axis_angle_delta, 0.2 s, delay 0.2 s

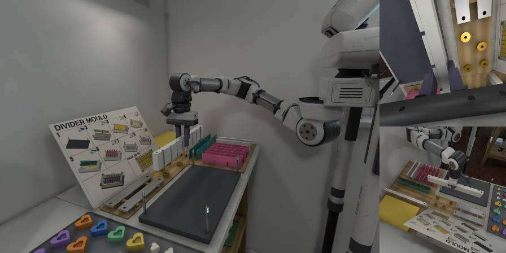R 690 152 150, 0 0 -100, 100 0 0, 20. Base. Camera 343 820 397, 42 -88 -24, -91 -42 -3

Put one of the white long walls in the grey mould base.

position: -0.2 4.6 -1.0; rotation: 0.52 -0.35 0.78 0.1; gripper: 0.0
